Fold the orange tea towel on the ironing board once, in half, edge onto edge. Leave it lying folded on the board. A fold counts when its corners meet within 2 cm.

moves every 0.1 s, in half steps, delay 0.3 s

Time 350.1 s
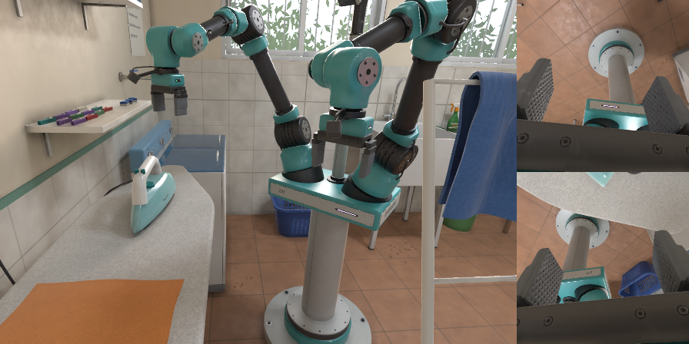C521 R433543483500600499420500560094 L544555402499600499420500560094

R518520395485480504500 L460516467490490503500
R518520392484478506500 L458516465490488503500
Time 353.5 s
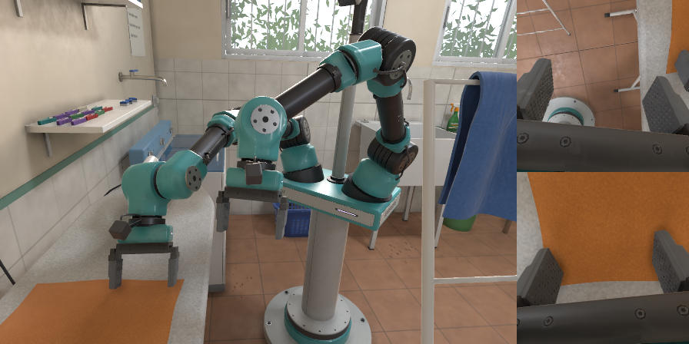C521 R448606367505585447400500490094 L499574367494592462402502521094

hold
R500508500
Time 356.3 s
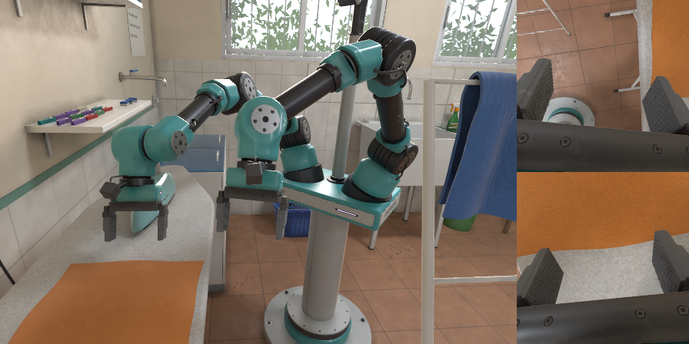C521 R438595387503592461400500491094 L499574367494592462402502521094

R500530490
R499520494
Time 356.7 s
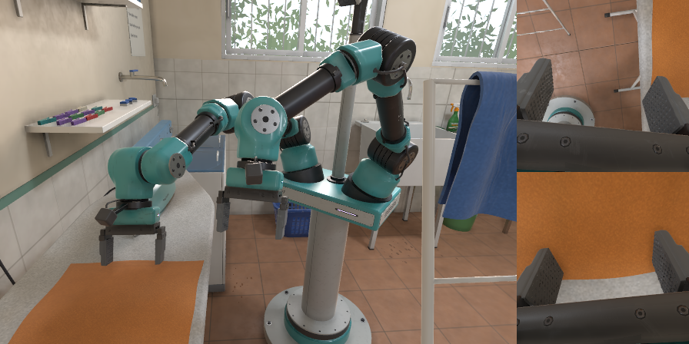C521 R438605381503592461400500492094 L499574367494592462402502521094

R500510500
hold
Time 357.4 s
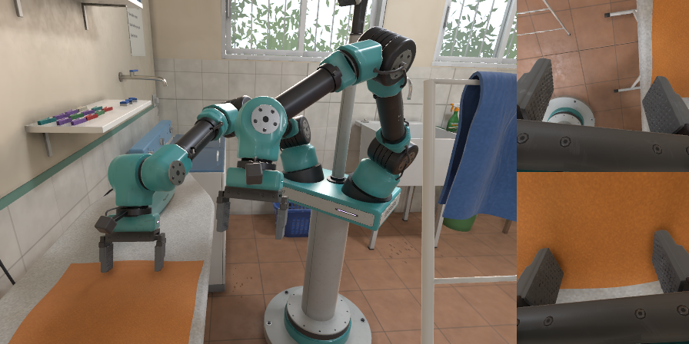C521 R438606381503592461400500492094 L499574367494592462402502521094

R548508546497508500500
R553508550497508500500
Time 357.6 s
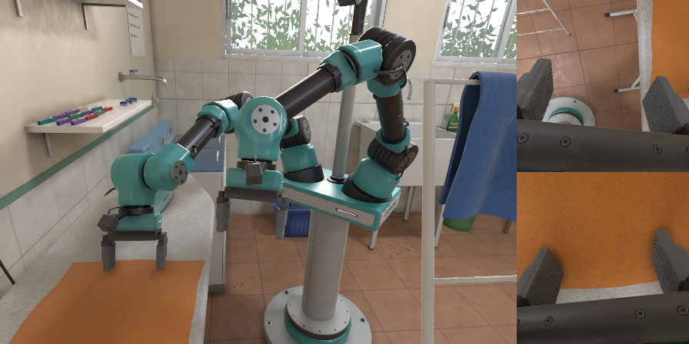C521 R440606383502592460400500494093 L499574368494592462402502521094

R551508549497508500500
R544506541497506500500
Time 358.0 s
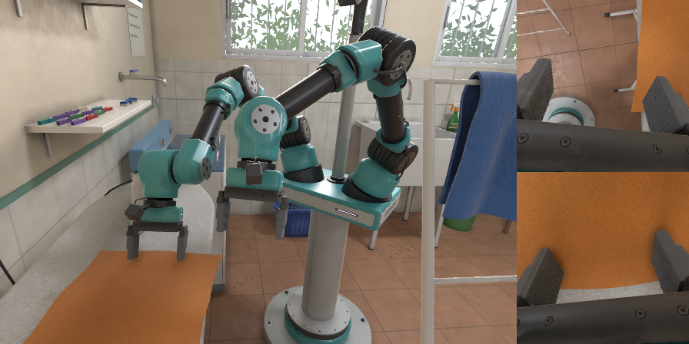C521 R450606393499590457400500501093 L499574367494592462402502521094

hold
R505508503
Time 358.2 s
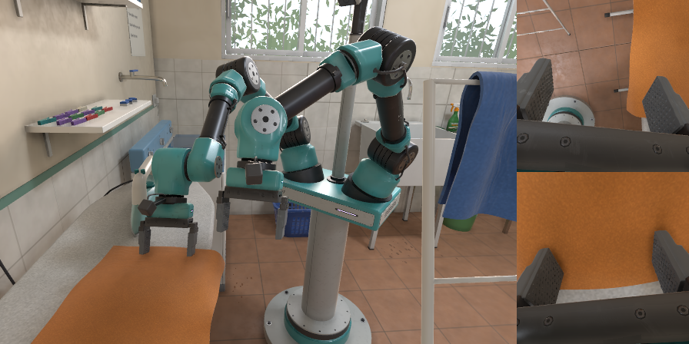C521 R453606396499590456400500503094 L499574367494592462402502521094

hold
hold
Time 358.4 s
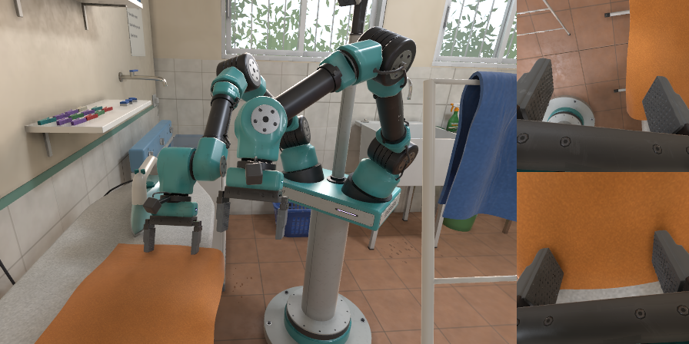C521 R454606397499590456400500503093 L499574367494592462402502521094

hold
hold
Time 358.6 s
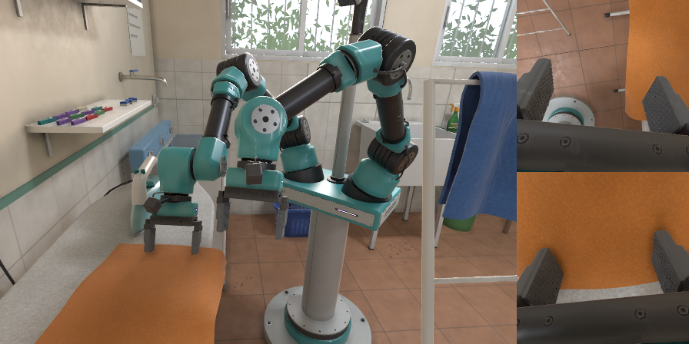C521 R454606397499590456400500503093 L499574368494592462402502521094

hold
hold
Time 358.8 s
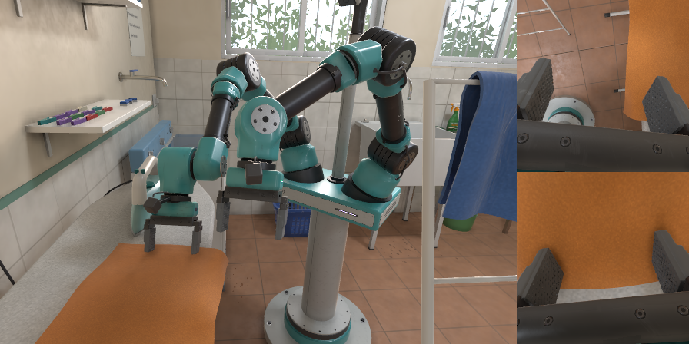C521 R454606397499590456400500503093 L499574368494592462402502521094

hold
hold
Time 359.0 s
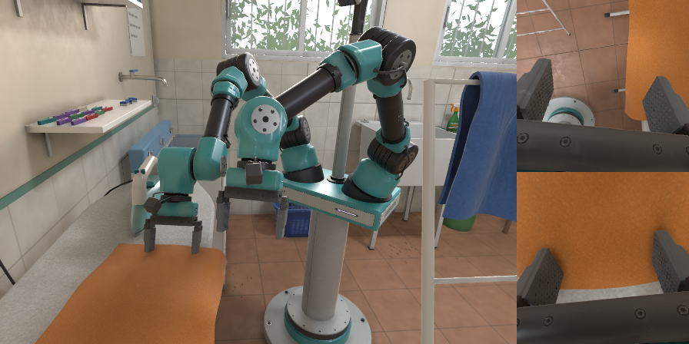C521 R454606397499590456400500503093 L499574367494592462402502521094

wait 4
R503508502502500501490
R503508502502500501490
R502508501500498500490
R499508502500498500490
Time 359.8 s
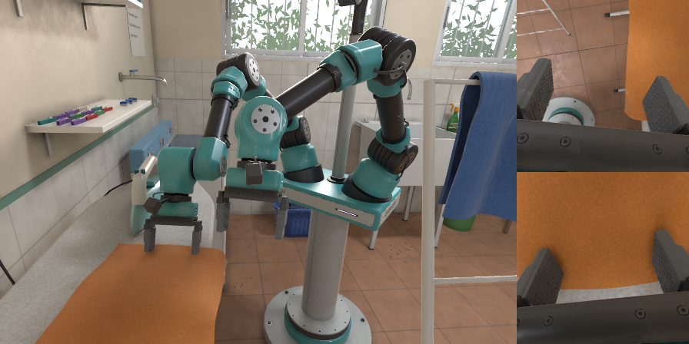C521 R454606397499590456400500504089 L499574367494592462402502521094

R500508500502500501490
R502508501502500501490
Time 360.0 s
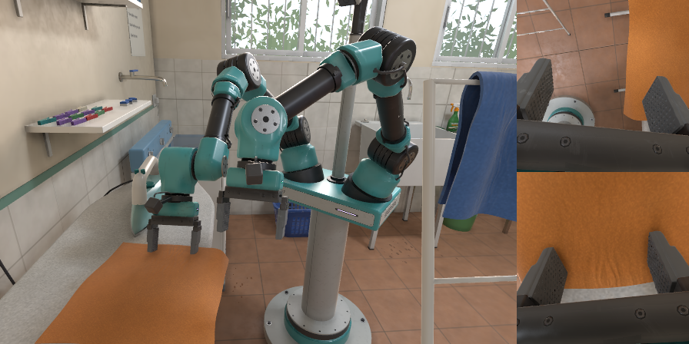C521 R455606397499590456400500503081 L499574367494592462402502521094

R502508501500500500490
R500508500500500500490
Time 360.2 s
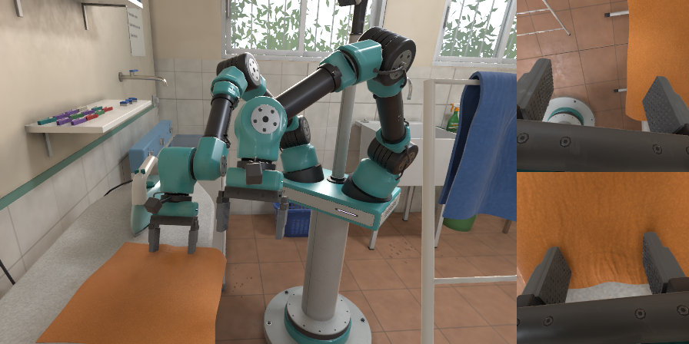C521 R454606397499590456400500503072 L499574368494592462402502521094

R500510500502500501490
R500510500502500501490
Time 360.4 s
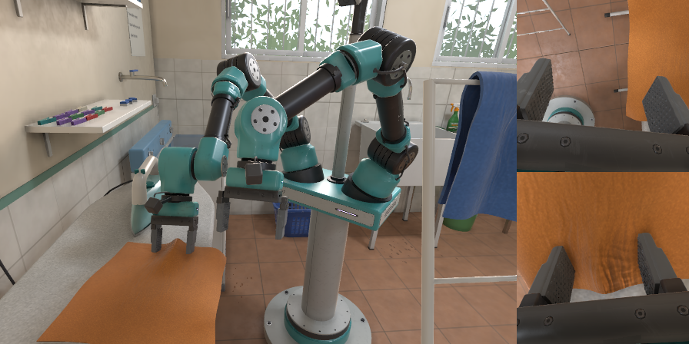C521 R455606397499590456400500503062 L499574367494592462402502521094

R500508500500500500490
R500508500500500500490
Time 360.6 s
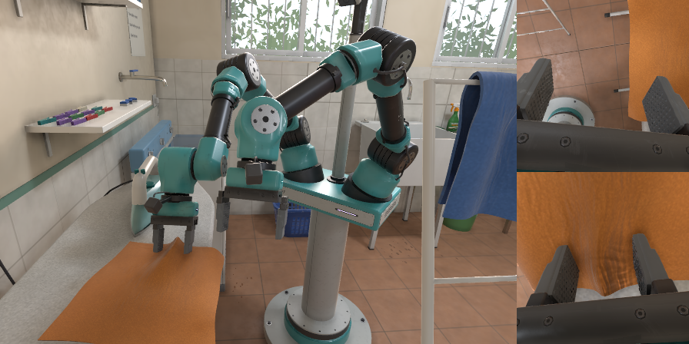C521 R454606397499590456400500503053 L499574368494592462402502521094

R500508500500500500490
R502508501500500500490
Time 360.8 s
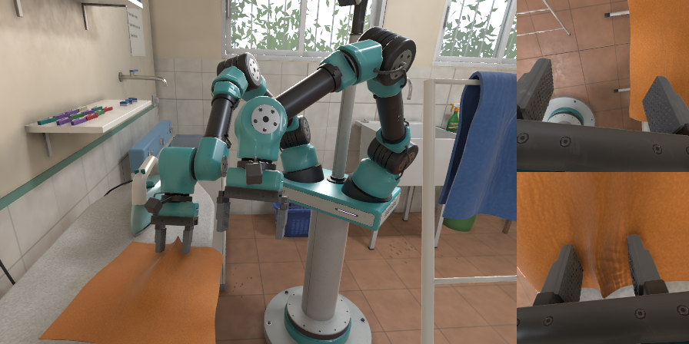C521 R455606397499590456400500503044 L499574367494592462402502521094

R502510501500500500490
R502510501502498501490
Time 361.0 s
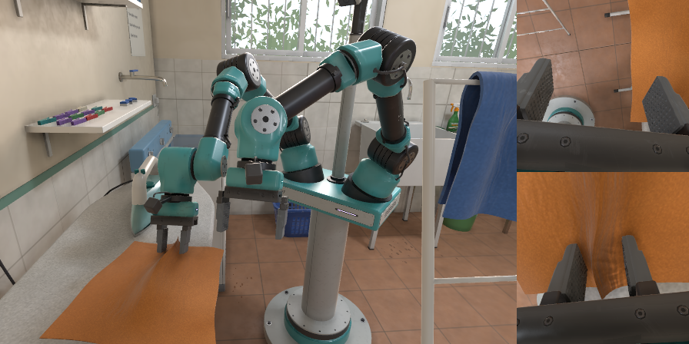C521 R454606397499590456400500503035 L499574368494592462402502521094

R500508500502498501490
R500508500500500500490
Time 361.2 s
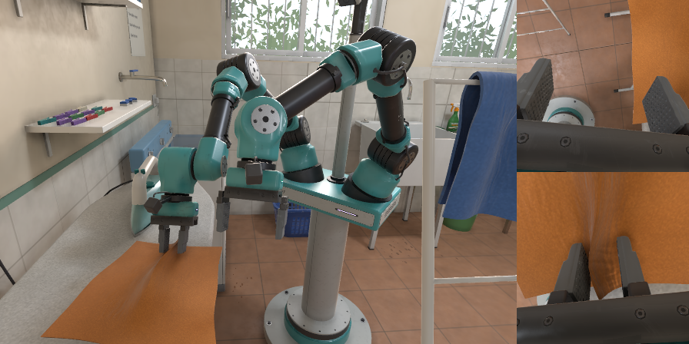C521 R455606397499590456400500504026 L499574368494592462402502521094

R502508501500500500491
R502510501500500500494
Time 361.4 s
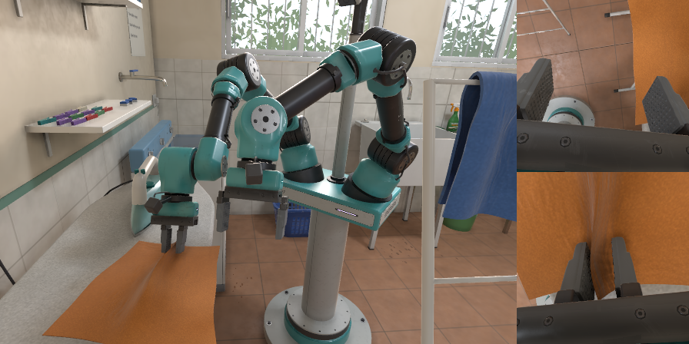C521 R454606397499590456400500503017 L499574367494592462402502521094

hold
R500508500
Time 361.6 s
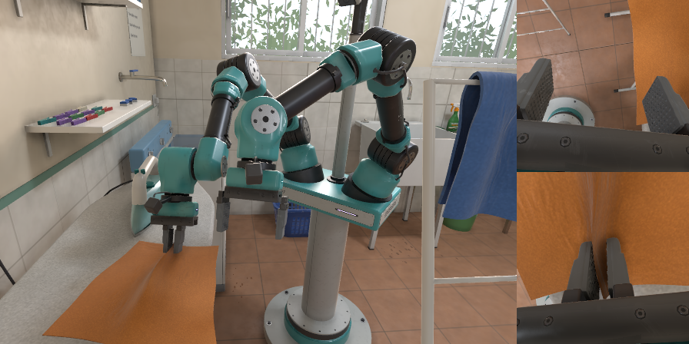C521 R454606397498590456400500503007 L499574367494592462402502521094

hold
R500508500500500500497
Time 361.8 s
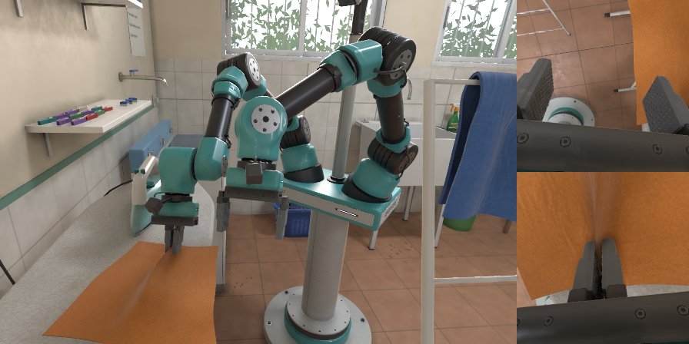C521 R455606397499590456400500503004 L499574367494592462402502521094

hold
hold
hold
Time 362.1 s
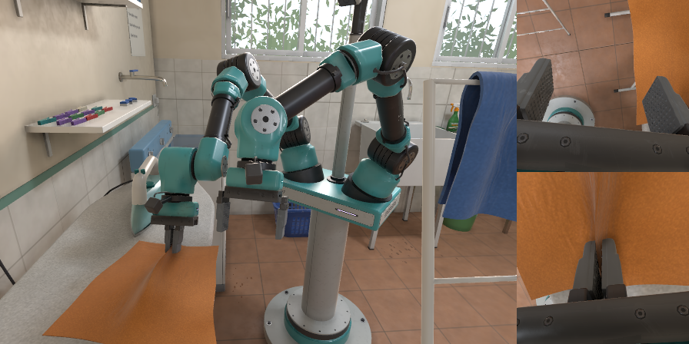C521 R455606397499590456400500503003 L499574368494592462402502521094

R504508508 L481506499
R507506515500502500509 L460510498500498500500
R511504523 L436516496499498502500
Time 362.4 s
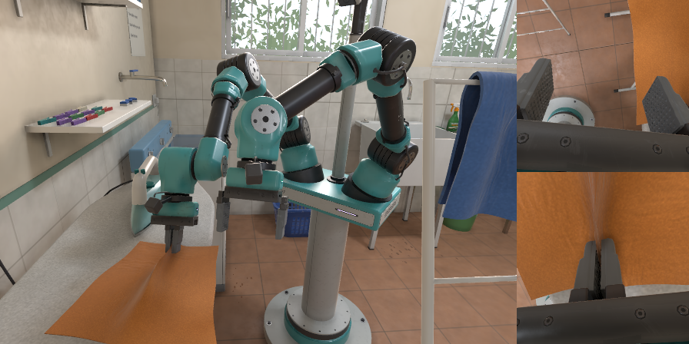C521 R455606397499590456400500503003 L499574368494592462402502521094

R515502528498502499500 L424520493
R514500532498504499500 L416526497499498502500
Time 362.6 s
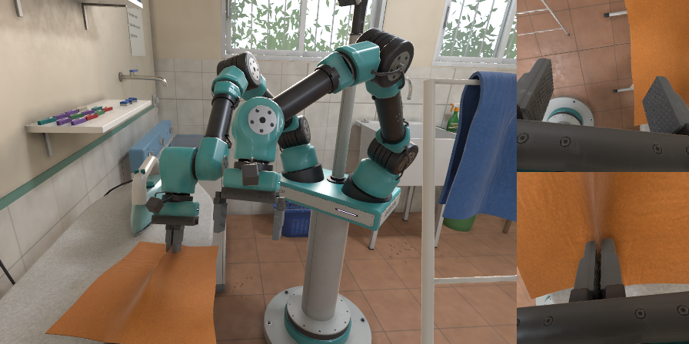C521 R455606398498589455400500504003 L495575367494592462402502520094

R514500535498504499500 L415526498
R512500538497502500500 L416532501497498500500
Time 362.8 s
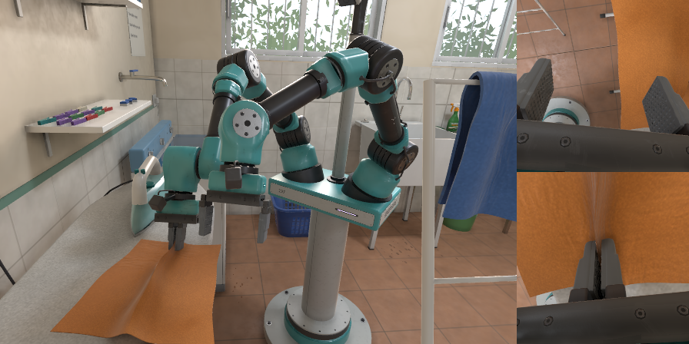C521 R456606401498589455400500504003 L487577367494592462402502520094

R507498539497502500500 L419536504
R504498542497504500500 L419538506499498502500
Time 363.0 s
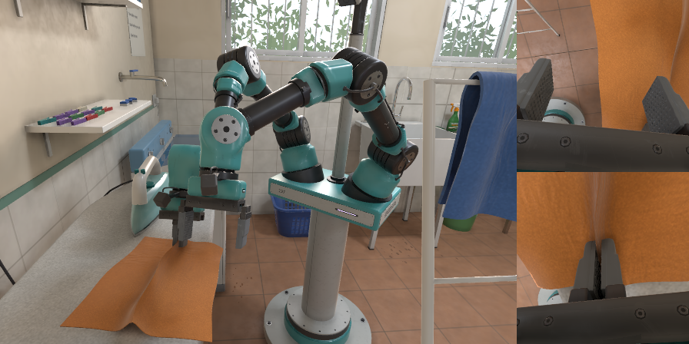C521 R458606404497589454400500506003 L477580366494592462402501519094

R504500540497504500500 L429536506498498503500
R502500531497502500500 L444530507
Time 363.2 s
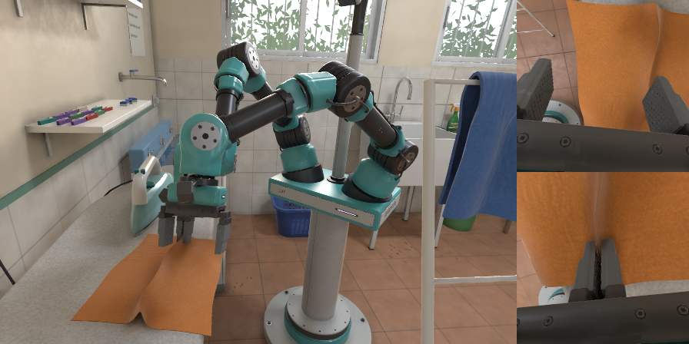C521 R459606409497588453400500507003 L468584367494592461402501518094

R501500523 L459522505
L477512501
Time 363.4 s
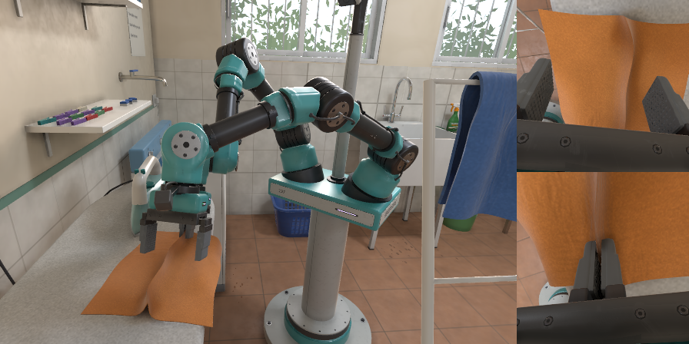C521 R459606413496588453400500508003 L460588368493592460402500518094

R500500503 L493504500
R502500501
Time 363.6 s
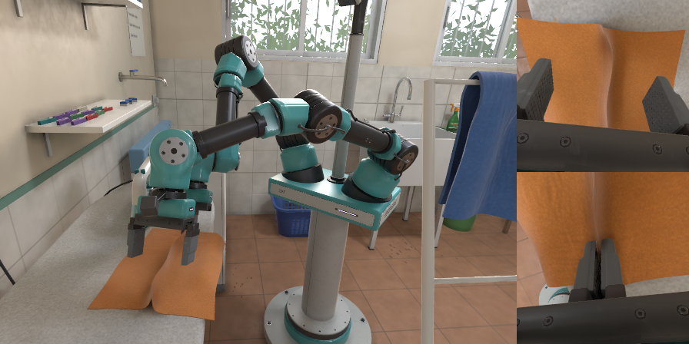C521 R460606416496588452400500508003 L456590368493591460402500518094

hold
R500500500
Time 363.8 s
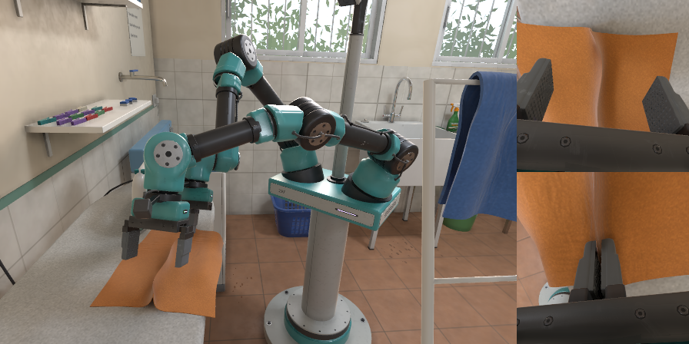C521 R460606416496588452400500508003 L455591368493591460402500518094

hold
hold
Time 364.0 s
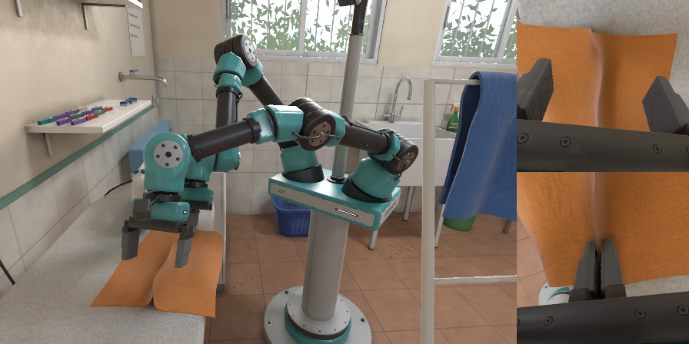C521 R460606416496588452400500508003 L455591368493591460402500518094

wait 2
L501502498500498500471
L504512491500494500500
L507526480497490500500
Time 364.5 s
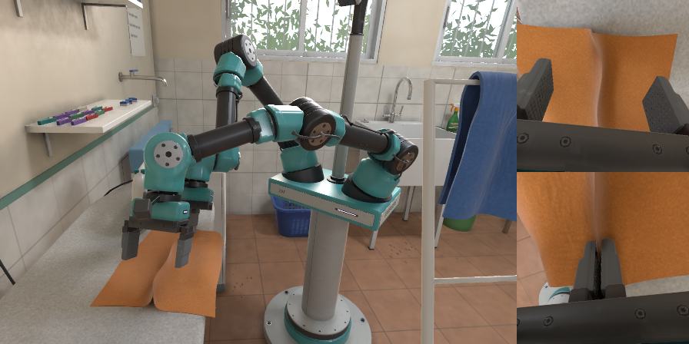C521 R460606416496588452400500508003 L455591368493591460402500518094

L510536473494486501500
L510542473494486501500
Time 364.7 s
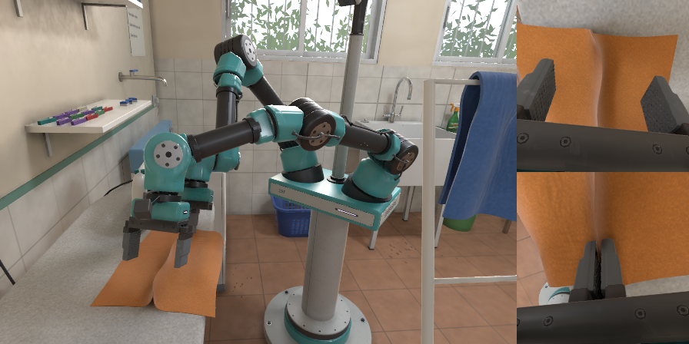C521 R460606416496588452400500508003 L455592367494591460401500516081

L507538480497492500500
L504534488498496499500
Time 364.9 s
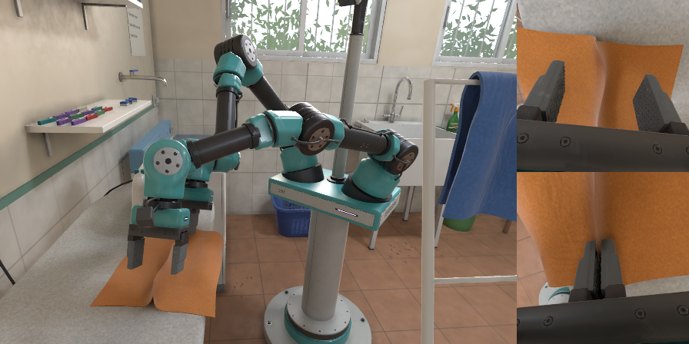C521 R460606416496588452400500508003 L456596364496591458401500510065

L502524494
L500514500
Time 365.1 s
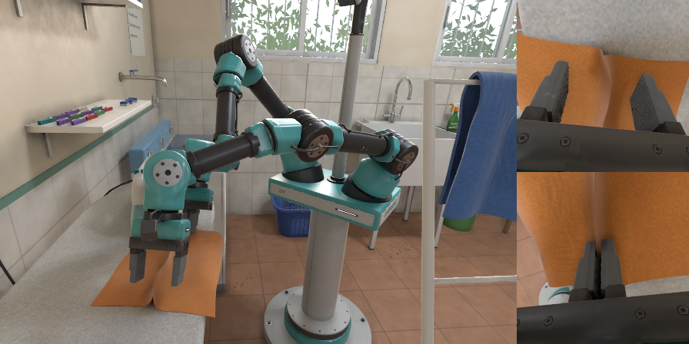C521 R460606416496588452400500508003 L457600362497590457400500507065

L500508500
L500508500
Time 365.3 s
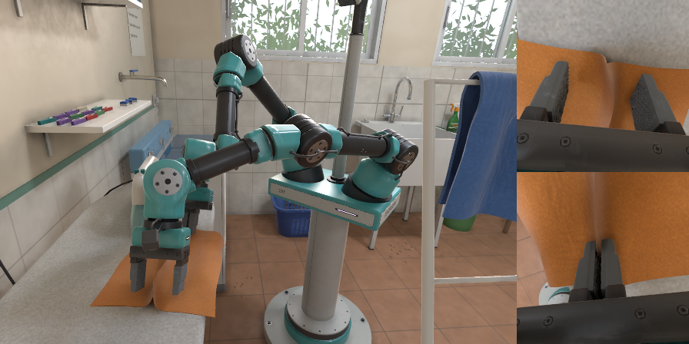C521 R460606416496588452400500508003 L457603361498590456400501506065

L500510500
L500508500
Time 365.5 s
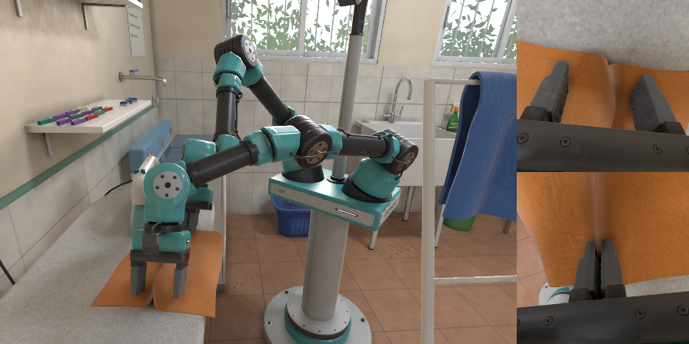C521 R460606416496588452400500508003 L457604361498590456400500506065

hold
hold
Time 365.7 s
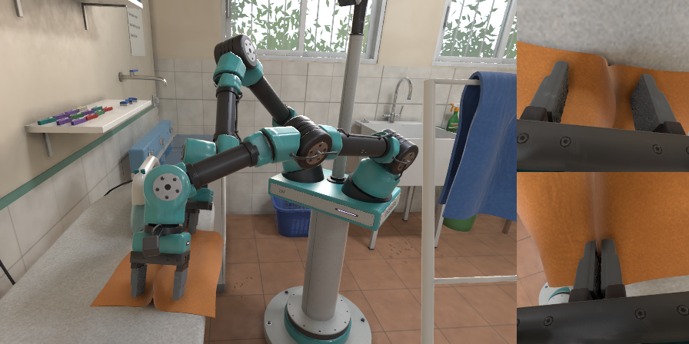C521 R460606416496588452400500508003 L457605361498590456400500506065

L502506501
hold
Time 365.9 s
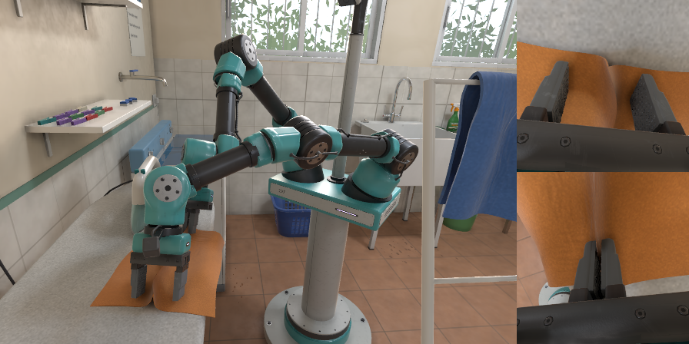C521 R460606416496588452400500508003 L457605361497590456400500506065

L500508500
L499510502
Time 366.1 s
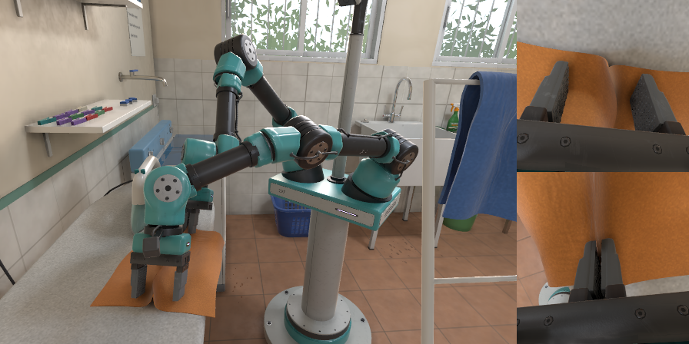C521 R460606416496588452400500508003 L457605361497590456400500506065

hold
hold
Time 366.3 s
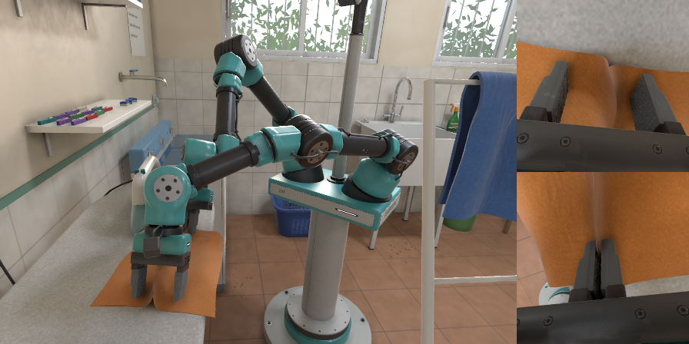C521 R460606416496588452400500508003 L457605361497590456400500506065

hold
L500510500501500498490
L500510500501500498490
L502510501500500500490
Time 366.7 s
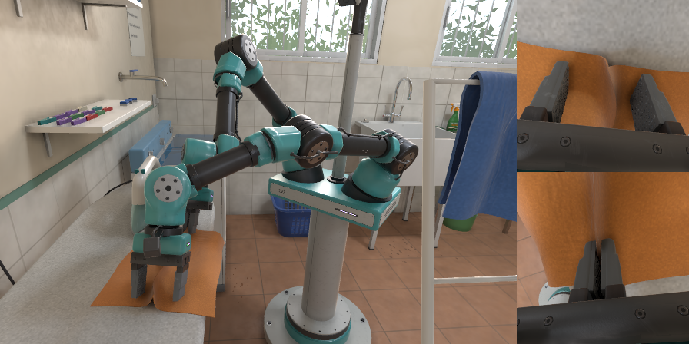C521 R460606416496588452400500508003 L457605361497590456400500506065

L502512501500500500490
L502512501501500498490
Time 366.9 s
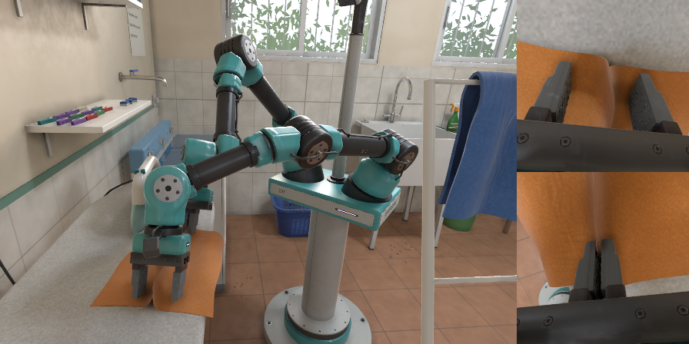C521 R460606416496588452400500508003 L457605361497590456400500506056

L500512500501500498490
L500510500501500498490
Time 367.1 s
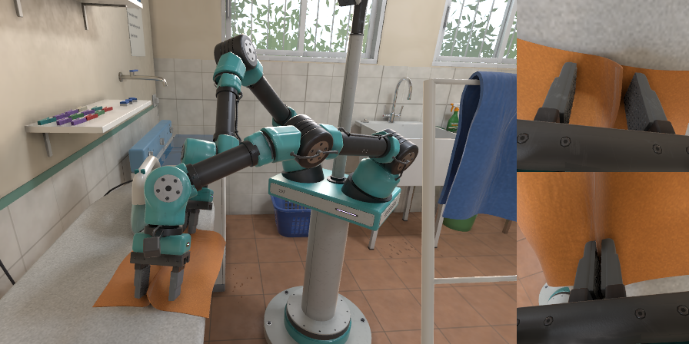C521 R460606416496588452400500508003 L457605361497590456400499506047

L502510501500500497490
L502512501498500499490
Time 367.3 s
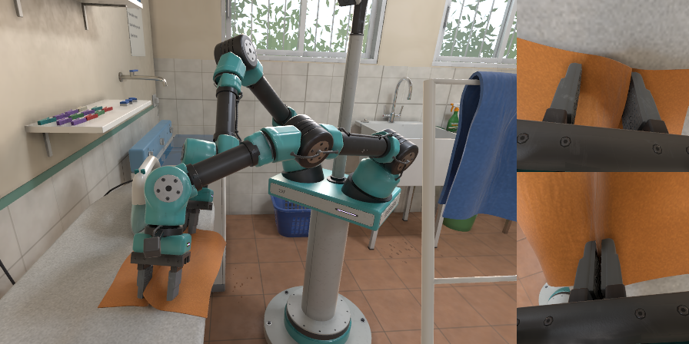C521 R460606416496588452400500508003 L457605361497590456400499506038

L500512500500500500490
L501512498501500498490
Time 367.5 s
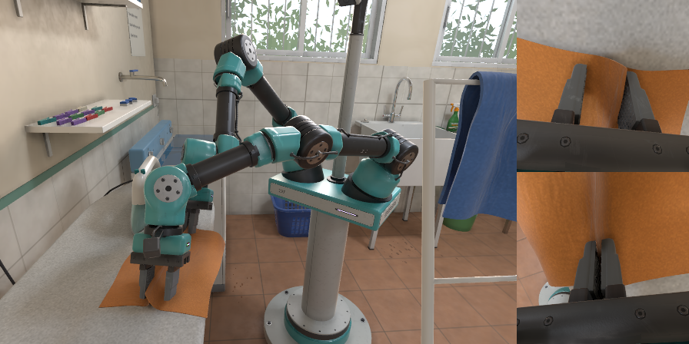C521 R460606416496588452400500508003 L457605362497590456400500506029

L500512500501500498490
L500510500500500500492
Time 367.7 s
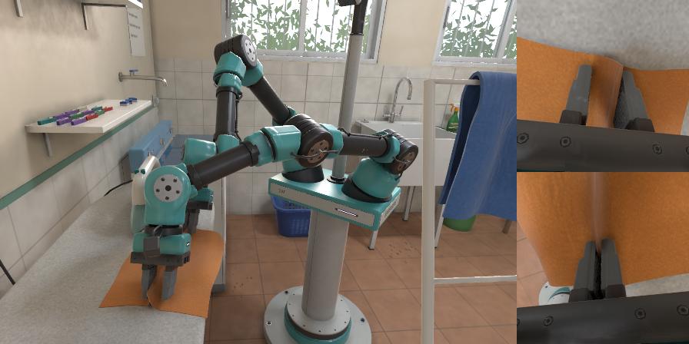C521 R460606416496588452400500508003 L457605362497590456400500506021

L503512500500500500494
L503512500
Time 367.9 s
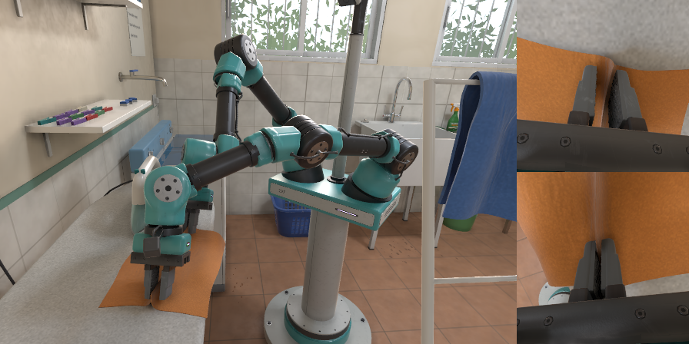C521 R460606416496588452400500508003 L457605362497590456400500506013

L503512500501500498497
hold
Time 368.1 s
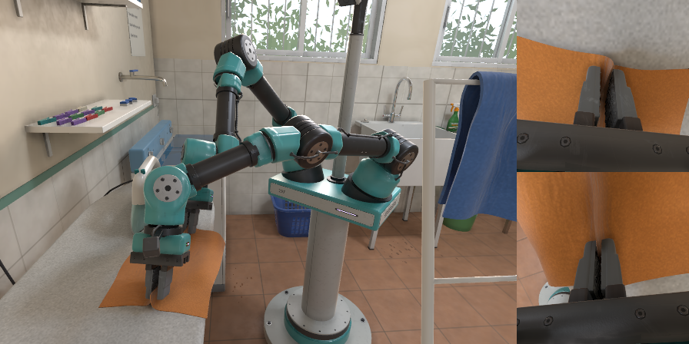C521 R460606416496588452400500508003 L457605362497590456400499506007

hold
hold
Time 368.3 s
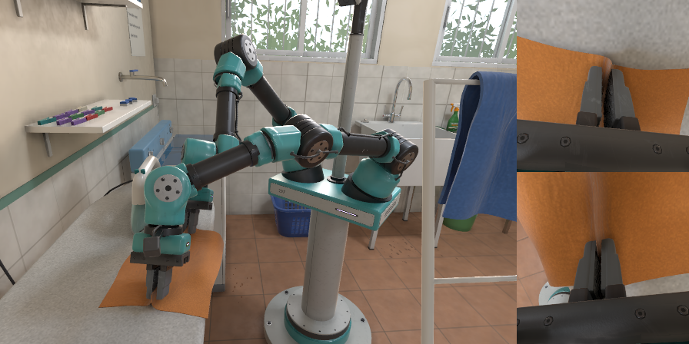C521 R460606416496588452400500508003 L457605362497590456400499506003

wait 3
R497488500500500507500 L504498498501500506500
R496474499500498514500 L504486498501498513500
R493464500500496520500 L502468497500496520500
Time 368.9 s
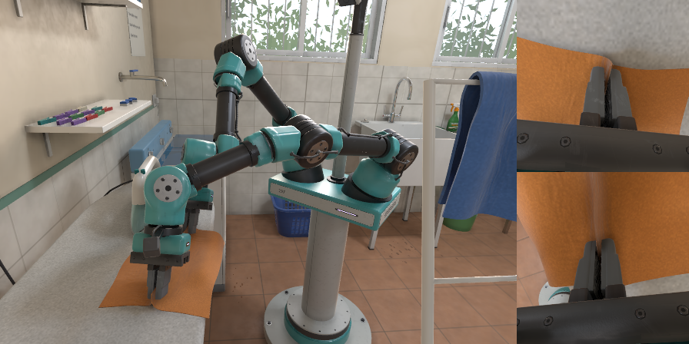C521 R460606416496588452400500508003 L457605362497590456400499506003

R487458501501496526500 L498458499501496526500
R481448499498496530500 L494448498501494530500
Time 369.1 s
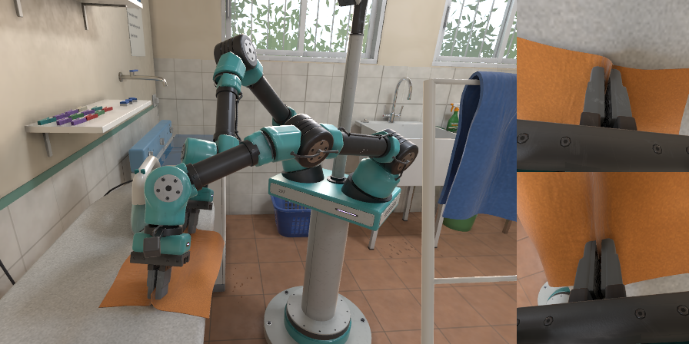C521 R459604416492587452400496508003 L457604361494590457400496506003

R477446498500494532500 L487444498500494532500
R470442498500494532500 L480442498498496533500
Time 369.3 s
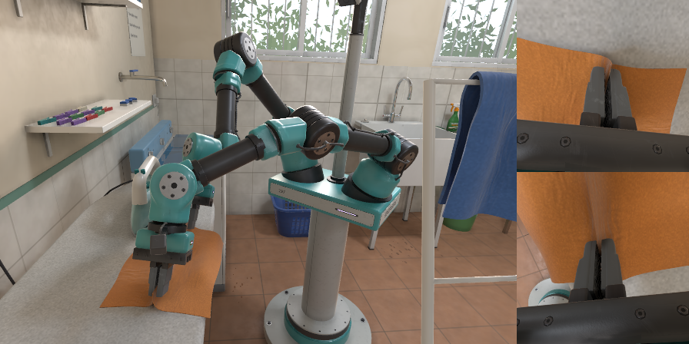C521 R459600416486587452401488506003 L457601361487589457401488504003

R463440496498494533500 L473442496498496533500
R453444496498494533500 L462444495500494532500
